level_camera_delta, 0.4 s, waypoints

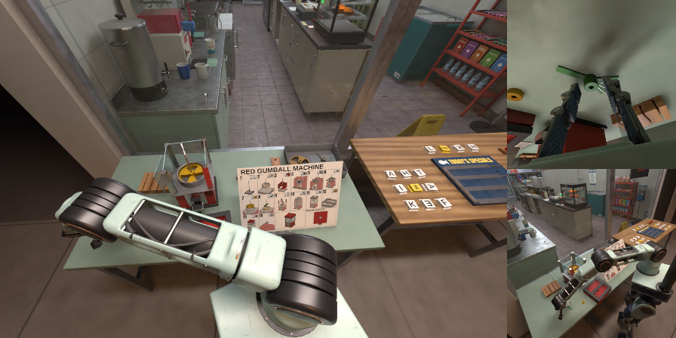R -472 788 373, 16 89 42, -94 0 35, 44. Base. Camera 823, 0 75 66, 100 0 0

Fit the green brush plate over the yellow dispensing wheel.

R502502501500500500460 B500500500
